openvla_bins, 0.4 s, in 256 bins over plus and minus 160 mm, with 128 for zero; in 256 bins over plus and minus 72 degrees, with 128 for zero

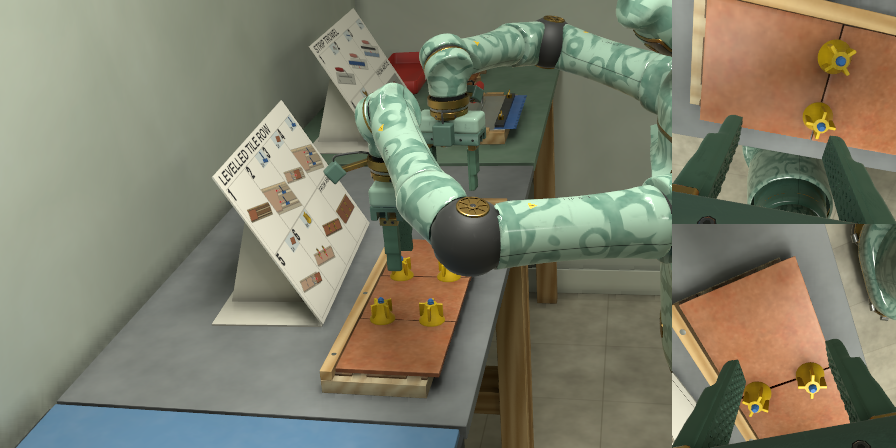R 201 -73 1788, 10 92 37, 91 7 -41, 60. L 94 41 1527, 10 92 38, 28 -39 88, 60. Base. Camera 799, -10 -92 -38

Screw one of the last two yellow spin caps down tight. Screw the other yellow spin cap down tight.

130 122 133 129 132 130 139 128 128 128 128 128 128 139 128 128 128
